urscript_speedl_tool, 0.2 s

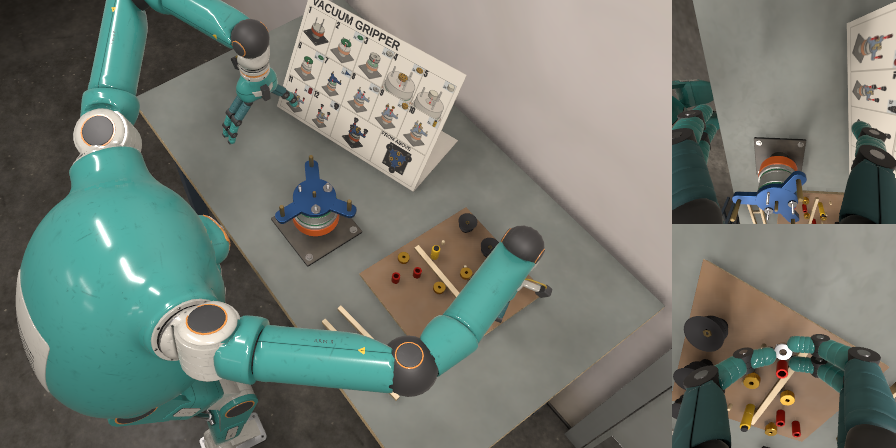R 319 1231 545, 0 100 0, -39 0 -92, 11, tips 0 -16 130, 12 11 131, -12 12 131. L -168 1120 931, -1 100 0, 82 1 57, 126, tips 0 84 140, 12 -83 141, -12 -83 141. Base. Camera 1284, 0 86 51, 100 0 0

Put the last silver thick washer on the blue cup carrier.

speedl(in_tool([-0.065, -0.005, -0.172, 0.00, 0.00, 0.00]), a=5) # right
rq_move(255) # right
set_thumb([0.000, 0.000, 0.000]) # right
set_index([0.000, 0.000, 0.000]) # right
set_middle([0.000, 0.000, 0.000]) # right
speedl(in_tool([0.000, 0.000, 0.000, 0.00, 0.00, 0.00]), a=5) # left
rq_move(0) # left
set_thumb([0.000, 0.000, 0.000]) # left
set_index([0.000, 0.000, 0.000]) # left
set_middle([0.000, 0.000, 0.000]) # left
set_base([0.000, 0.000, 0.00])
